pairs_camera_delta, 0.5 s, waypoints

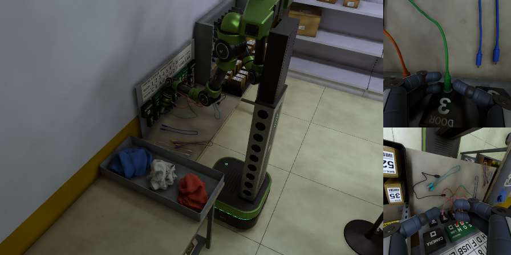R 256 -462 2281, -32 89 32, -20 27 -94, 22, tips 0 -20 129, 12 19 131, -12 19 131. L -174 -111 2241, -3 59 80, -57 65 -50, 18, tips 0 18 128, 12 -18 131, -12 -17 132. Base. Camera 1490, 1 -74 -67

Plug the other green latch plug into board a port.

R: position x=+0 y=+0 z=+0 rotation rx=+0.1 ry=+0.0 rz=+0.0 grip=+1 thumb thumb_x=+0 thumb_y=-1 thumb_z=+0 index index_x=+0 index_y=+0 index_z=+0 middle middle_x=+0 middle_y=+1 middle_z=+1 | L: position x=+14 y=-10 z=-18 grip=+4 thumb thumb_x=+0 thumb_y=+2 thumb_z=+1 index index_x=+0 index_y=-2 index_z=-1 middle middle_x=+0 middle_y=-3 middle_z=-1 | base forward=+0 left=-1 turn_left=+0.0
